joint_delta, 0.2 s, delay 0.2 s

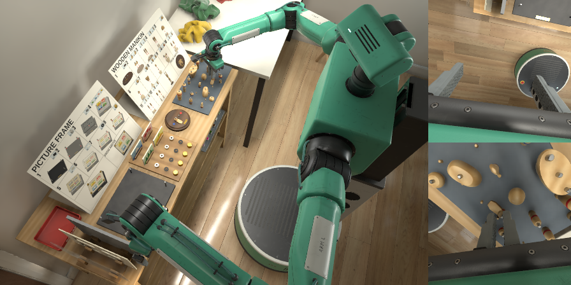R joints 59 48 -73 94 -111 85 165, 596 -290 61, 0 0 -100, 86 -52 0, 12. L joints 11 104 -3 106 105 -94 15, 436 563 366, 0 0 -100, 0 -100 0, 110. Torso joints 649. Base. Camera 245 717 1252, 15 -48 -86, -93 -36 4

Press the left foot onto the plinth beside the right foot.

R496512490496501483510500 L500500499501499501500500 B500500500
